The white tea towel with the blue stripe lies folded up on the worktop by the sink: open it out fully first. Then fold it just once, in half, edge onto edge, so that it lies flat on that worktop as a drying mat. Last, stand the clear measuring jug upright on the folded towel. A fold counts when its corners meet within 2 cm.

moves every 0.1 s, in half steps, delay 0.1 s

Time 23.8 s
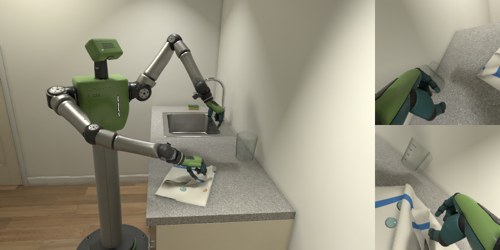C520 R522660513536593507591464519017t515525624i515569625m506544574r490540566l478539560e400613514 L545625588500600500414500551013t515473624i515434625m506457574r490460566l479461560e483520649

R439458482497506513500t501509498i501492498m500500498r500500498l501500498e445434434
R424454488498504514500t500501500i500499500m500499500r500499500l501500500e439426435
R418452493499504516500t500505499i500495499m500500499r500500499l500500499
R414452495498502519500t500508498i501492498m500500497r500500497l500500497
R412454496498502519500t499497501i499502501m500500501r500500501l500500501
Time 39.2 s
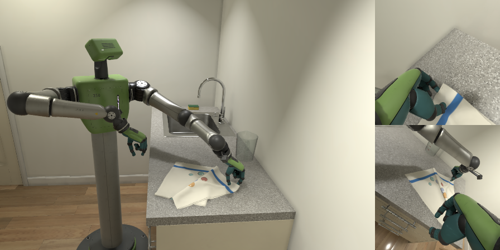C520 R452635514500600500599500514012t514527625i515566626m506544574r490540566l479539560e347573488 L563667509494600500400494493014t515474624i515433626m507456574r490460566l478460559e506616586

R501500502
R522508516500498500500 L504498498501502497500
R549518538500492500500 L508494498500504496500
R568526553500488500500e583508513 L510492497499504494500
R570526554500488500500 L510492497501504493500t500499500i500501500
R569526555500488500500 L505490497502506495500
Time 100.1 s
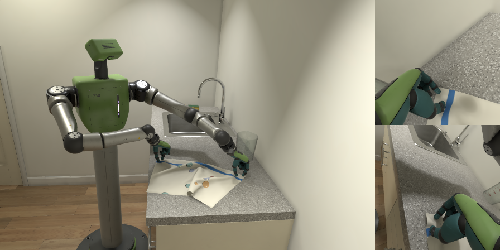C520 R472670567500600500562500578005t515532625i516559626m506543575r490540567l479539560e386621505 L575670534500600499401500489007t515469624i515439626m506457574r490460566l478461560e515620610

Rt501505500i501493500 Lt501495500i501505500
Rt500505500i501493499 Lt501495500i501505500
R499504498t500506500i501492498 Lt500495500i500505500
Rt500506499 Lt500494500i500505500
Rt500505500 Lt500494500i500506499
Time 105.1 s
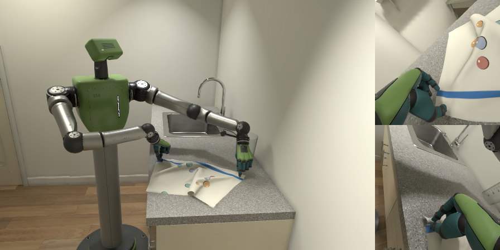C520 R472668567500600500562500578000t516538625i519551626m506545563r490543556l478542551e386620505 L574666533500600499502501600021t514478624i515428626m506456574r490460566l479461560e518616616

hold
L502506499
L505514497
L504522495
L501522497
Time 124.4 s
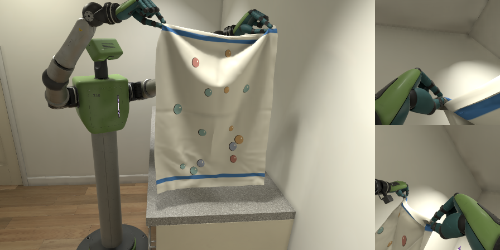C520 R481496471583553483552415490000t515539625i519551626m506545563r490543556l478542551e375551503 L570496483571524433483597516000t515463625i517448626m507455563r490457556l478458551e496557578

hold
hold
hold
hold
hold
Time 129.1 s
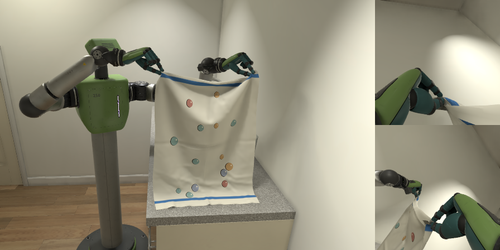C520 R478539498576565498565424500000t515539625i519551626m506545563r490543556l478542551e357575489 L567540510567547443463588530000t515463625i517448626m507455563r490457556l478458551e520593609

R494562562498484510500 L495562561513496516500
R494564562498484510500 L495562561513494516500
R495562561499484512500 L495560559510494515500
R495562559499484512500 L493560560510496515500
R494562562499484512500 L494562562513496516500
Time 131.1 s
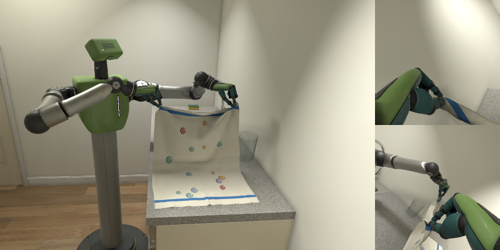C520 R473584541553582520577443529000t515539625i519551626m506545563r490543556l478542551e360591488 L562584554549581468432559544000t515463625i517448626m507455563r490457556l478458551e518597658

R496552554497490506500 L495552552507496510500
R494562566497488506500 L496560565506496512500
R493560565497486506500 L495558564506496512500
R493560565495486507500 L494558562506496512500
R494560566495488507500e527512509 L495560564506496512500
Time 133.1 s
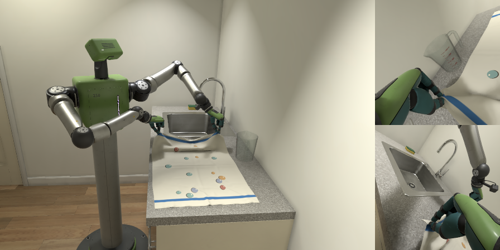C520 R465649611521595522564469570000t515539625i519551626m506545563r490543556l478542551e395618511 L554649622511599495409512541000t515463625i517448626m507455563r490457556l478458551e485563698

R495550552496492505500e512578554 L497550551506496511500
R495544543496496505500e504576552 L497544542505498509500
R496540536e498566548 L496540536503500505500
R498536530498500501500e493560544 L498538530503500505500
R497534529498500501500e491556543 L497536529503500505500
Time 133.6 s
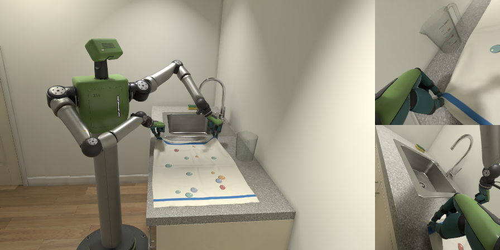C520 R463660622517596520563474573000t515539625i519551626m506545563r490543556l478542551e396634522 L553660633504600498408504540000t515463625i517449626m507455563r490457556l478458551e485563698

R497534529496500502500e490554546 L497536529503500505500
R498532526e489548544 L498532526502500504500
R499520516e491530527 L498520514
hold
L500500500
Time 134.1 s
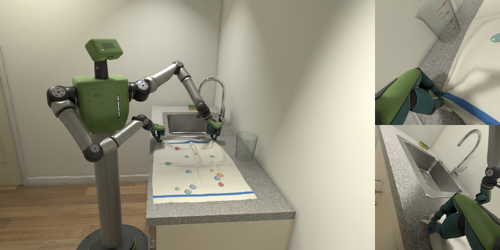C520 R463668628516597519563476574000t515539625i519551626m506545563r490543556l478542551e394647533 L552668639500600500408500540000t515463625i517449626m507455563r490457556l478458551e486564698

hold
R500500500
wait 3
Re509484491
Re519464479
Re525452474
R498500501e525448474
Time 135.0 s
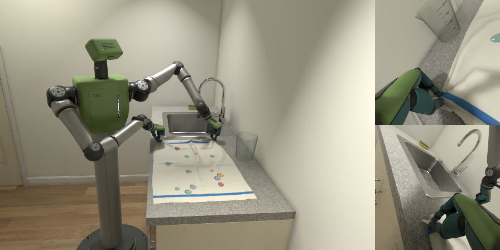C520 R463668628516597518563476574000t515539625i519551626m506545563r490543556l478542551e396643531 L552668639501600500408501540000t515463625i517449626m507455563r490457556l478458551e486564698

Re527444477
R500502500500498509500 L503502501500504500500
R503506501501498520500e518480504 L507506501500508500500
R504508500502496526500e516488510 L512508501500510500500
R504508500501496529500 L513508503500510500500
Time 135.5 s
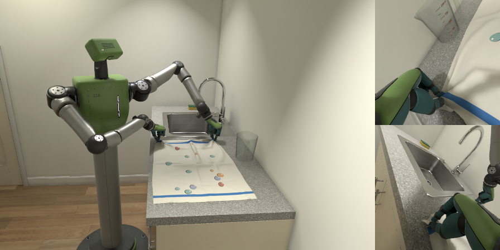C520 R462669628507598519564481574000t515539625i519551626m506545563r490543556l478542551e402631527 L553669639500600500410500543000t515463625i517449626m507455563r490457556l478458551e488564696

R504508500501496529500 L513508503500510500500
R504508500503496528500 L513508503500510500500
R502506499502498521500t501511497i499489496m500500501r500500501l500499501 L510506502500508500500t501489497i502511496m500500501r500501501
R497504499t501500499i498501499m500499505r500498504l500500503e500510509 L508502503t501500499i500498500m500501505r500502504l500500503
R494502501t501489500i497514500m500500506r500498508l501498507e494514505 L507504505t500511500i498484500m500502508r500502508l501502506
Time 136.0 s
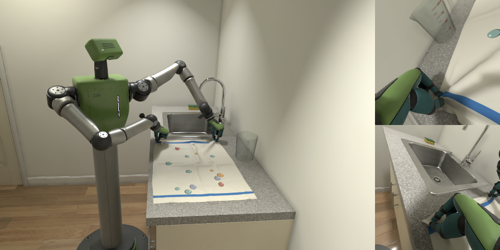C520 R462670628484597521565494576000t515539625i519552626m506545563r490543556l478542551e406629531 L556670640501600500414501550000t515463625i517448626m507455563r490457556l478458551e491562693

R494504501t501486500i497520501m500498508r500498508l501498507 L507504505t500515500i498480500m500500506r500502508l501502507
R495502503t501485500i498519499m500499507 L507502505t500516500i498479499m500499505
R495502503t500488500i499508499m500499504r500499503l500499503e493514504 L505502506501500502500t500513500i499485499m500499503r500500502l500501502
Rt500491500i500501499m500501502e491518505 L505502506t500509499r500500501l500500501
R496502500t499494500r500500501 L507502505t500506500i500501501m500501502r500500501l500500501
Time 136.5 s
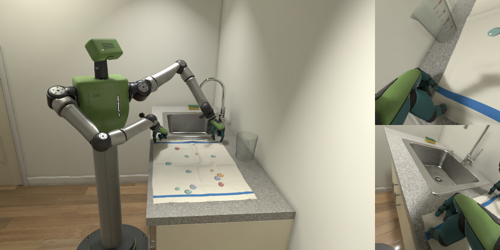C520 R461670629483596521565495576017t516525624i515571626m506543573r490540565l479539559e405632531 L558670641500600500414500551022t515478624i515426625m507456572r490460565l479461559e492561692

R494502501i500499500 L509502504t500492500
R494504501t499500500i500498500e493516504 L507502505t500485499i501508500m500501499r500500498l500500498
R495504503t500507500i500494499m500500499r500500499l501500499e492518506 L507502505t501482497i501510498m500500497r500500497
R495504503t501511499i501490498m500500497r500500497l501500497e495512503 L507502505t501487497m500500497r500500497l501500497
R496504502t501512498i501490497 Lt500495499i500504499m500500497r500500497l501499497
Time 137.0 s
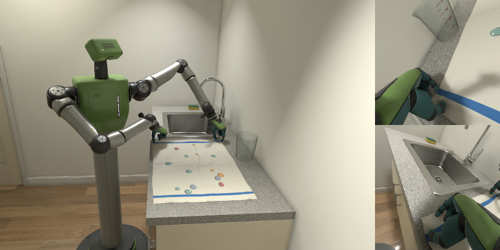C520 R459670629483596520565495576015t515524624i515566625m506544573r490540566l479539559e403635532 L560671642500600500414500551007t516467622i516433624m507456571r490460564l478461557e494560689

R498502501t500509498i501493498m500500497r500500497l501500497 Lt500501501i500499501m500500497r500500497
R498494501t499493502i499509502m500500502r500500502l500500502 L501494502i500497501m500500497r500500497l500500498
R500482500t499490503r500500502l500500502 L501482502t500502502r500499498l500500498
R500472500t500491502 L500474500t499502501r500499500l500499500
R500470500t500497500m500500502r500500501l500500501e512474492 L499470498t499512502i499496501m499500506r500500506l500501505
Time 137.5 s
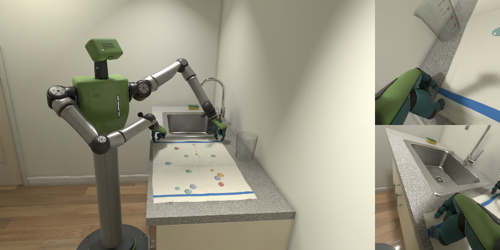C520 R459668629484596520565495576015t515525625i515568625m507544573r490540565l479539559e404634532 L560668643500600500414500550007t516466623i516432625m507457567r490459560l479460554e493556687

R500480500e512474492 L499480498t499511501
R500492500 Lm500500503
L500498500m500500502
Ll500500501
hold
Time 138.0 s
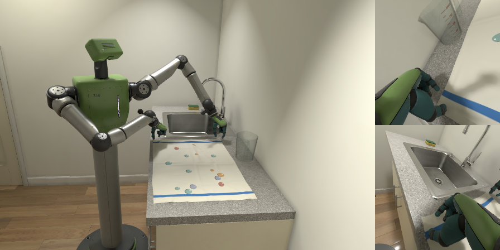C520 R459664629484596520565495576017t515524624i515570626m507543575r490540566l479539559e405631531 L560665642500600500414500550019t515477625i515428626m506457572r490460566l479461559e493553686

R501504502 L496506502
R503512501 L488512502m500499501
R504518500 L481518503
R504520500 L483520502
R502520499 L489522501
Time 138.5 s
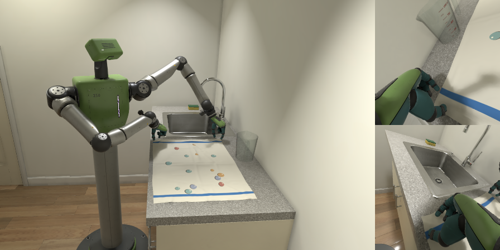C520 R460667629484596521565495576017t515524624i515570626m507543575r490540566l479539559e405632532 L557667643500600500414500550020t514477625i515428626m506456574r490460566l478461560e491558691

R500522500 L496522500
R500518500 L500516500
L500508500
Lt501500500
hold
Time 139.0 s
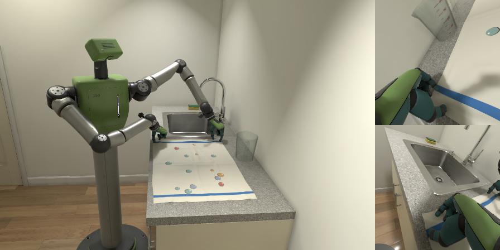C520 R460670629483597520565495576017t515524624i515570626m507543575r490540566l479539559e404633532 L556670643500600500414500550021t514478624i515428626m506456574r490460566l478461560e491561692

hold
R500506500t499500501 Lt502500500
R500504500i500499500 L501504502i500501500
R500502500t500505500i500495500 L500504500t501495500i500506500
R502504499t500506500 L497504499
R504504498t500506500i500494500 L495504498i500506500
Rt499505500i500494500 L495504498t500496500i500506500
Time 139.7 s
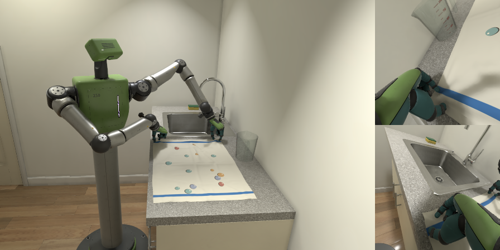C520 R460670629483596520565495576010t516529625i515565626m507543575r490540566l479539559e404633532 L556670643500600500414500550014t515474624i515433626m506456574r490460566l478461560e490561693

R504502498t499504500i500494500 L495504496t500496500i500506500
R504502498t499505500i501494500e503488494 L494504497i501507500
R504502498t499505500i501494500e505484493 L495504498t501496500i501507500
R504502498t499505500i501494500 L495504498t501496500i501507499
R504502498t499505500i501494500 L495504498i501507499
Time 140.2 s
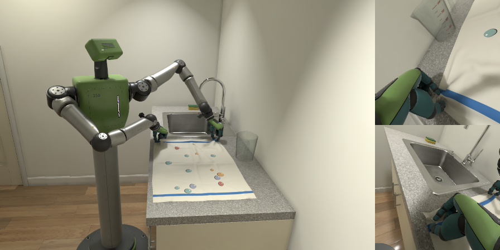C520 R461670629483597520565495576000t516536625i516556626m507543575r490540566l479539559e405631531 L555670642500600500414500551004t515468624i516443626m506456574r490460566l478461560e489562694

R504502498t499505500i501494499 L495504498t500496500i501506500
R504502498t499505500i501494499 L494504497t500496500
R505502497t499507499i501494498 L494504497t500496500i500505499
Lt501496500i501506498
Rt499507498i500493498m500500499 Lt501496500
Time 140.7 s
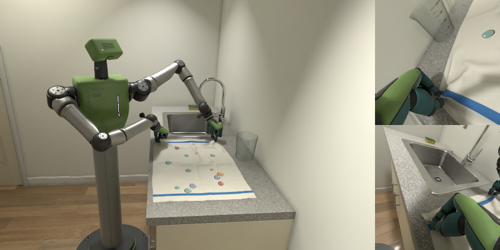C520 R462670628483596521565495576000t516539626i517553626m507544575r490540566l479539559e405631531 L554670641500600500414500551000t514463624i517448626m506456574r490460566l478461560e489562695

Rt499512496i501489496m500500497r500501498l500501498 Lt501495500
Rt500516494i502485494r500500497l501500497 Lt501497499i500503499
Rm500500497r500500497l501500497 Lt502493497i501508497m500500498r500500499l501500499
Ri503484494m500500497r500500497l501500497 Lt502488496i502513495m500500497r500500497l501500497
R500494500m500500497r500500497 L500496500i502513495m500500497
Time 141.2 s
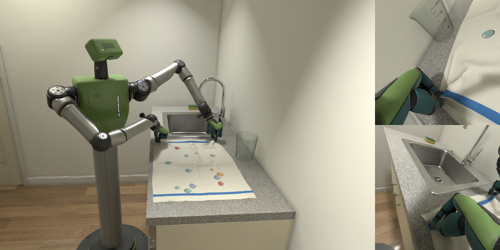C520 R462670628483596521565495576000t516540625i516554626m507544570r490540562l479539556e405631531 L554670641500600500414500551000t514463624i517449625m506456573r490460565l479461559e489562695

R500480500m500500497r500500497l500500498 L498480501m500500497r500500497l501500497
R499468494m500500497r500500497l500500498e501494497 L499466494m500500497r500500497l501500497
R499462485t500514495m500500497l500500498e498496492 L501460484m500500497
R502460474m500500497r500501497l500501498 L501460472m500500497r500500497l500500498
R503458467m500500497 L502458465m500500497l500500498e498472483
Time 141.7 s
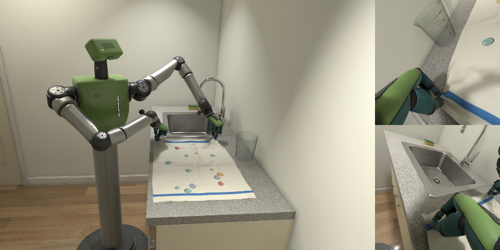C520 R462663626484597520565495576000t516540625i517554626m507544566r491540559l479539553e405630530 L554663639500600500414500550000t514462624i517449625m506456568r491460561l480461555e488556692

R501468472l500501499 L500468469m500500497r500499497e499480489
R501484488m500501498r499501499l500501499 L502484486m500500497l500499498
Lm500500497
Rr499501499l500501499 Lm500499498r499499499
Rr500502499 Lr499499499l500499499
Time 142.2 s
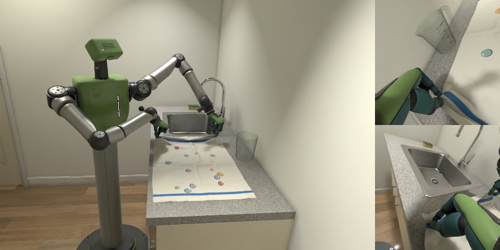C520 R462658622484596521565495576000t516540625i517554626m507545563r490543556l478542551e404627527 L554658634500600500414500550000t514462624i517449625m506455563r490458557l479459551e488551689

Lm500499499
Lr500499499l500499499
hold
R499490494501502497500 L499490494498500496500r500499499l500499500
R500460473503506492500e489480470 L501458475494500492500
R501430454504510487500e485438440 L502430456491502487500
R499418446506512486500e483402428 L503418449492502484500
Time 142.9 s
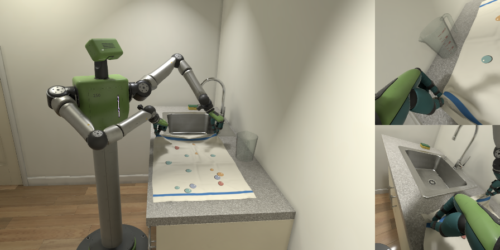C520 R462652618488597522567491574000t516540625i517554626m507545563r490543556l478542551e403625524 L554652630504600497414505551000t514462624i517449625m506455563r490457556l478458551e486551691

R500420448504512487500e478388431 L503418449489500483500
R501420450503512485500e471392439 L503418449489500483500
R500418448505512484500e462396448 L503418449489502483500
R500418448506510486500e456392453 L503418449489502483500
R500418448505512484500e452410459 L503418449489500483500
